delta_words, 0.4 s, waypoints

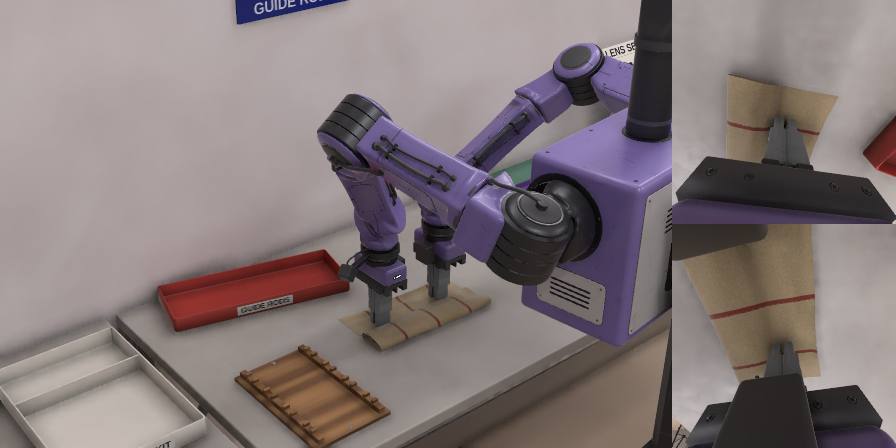R 175 998 1629, 0 100 0, -59 0 81, 4. L 62 999 1543, 0 100 0, -59 0 81, 4. Base. Camera 1815, -1 46 89, 100 2 0

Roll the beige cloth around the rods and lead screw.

R right 6 up 6 near 7 tipaway 0 open 10 L right 6 up 6 near 8 tipaway 0 open 3 B500500500
